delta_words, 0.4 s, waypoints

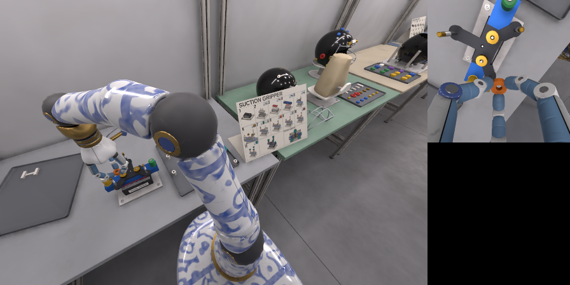R -337 465 302, 0 100 0, 46 0 -89, 18, tips 0 -17 146, 16 9 146, -15 8 146. Base. Head -30 47. Camera 657, 0 73 68, 100 0 0

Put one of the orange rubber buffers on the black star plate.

R left 30 down 10 near 10 ccw 1 close 14t500508496i489495495m511494494 B500500500
